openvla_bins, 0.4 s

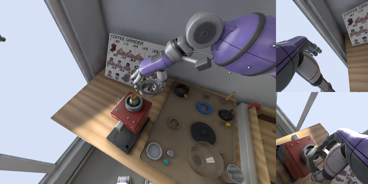R 41 -17 397, 0 62 78, -100 -7 6, 68, tips 15 6 124, 23 89 126, 6 89 126, -10 42 57. L -441 -122 310, 0 55 83, -3 83 -55, 96, tips 15 12 123, 21 -106 124, 4 -106 125, -13 -107 122. Base. Head 1 51. Camera 580, 0 -63 -78

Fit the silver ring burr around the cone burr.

89 151 149 127 132 134 140 128 128 128 128 128 128 128 128 128 128 128 128 128 128 128 128 128 128 255 128 128 128 128 128 128 128 128 128 128 128 128 128 128 128 128 128
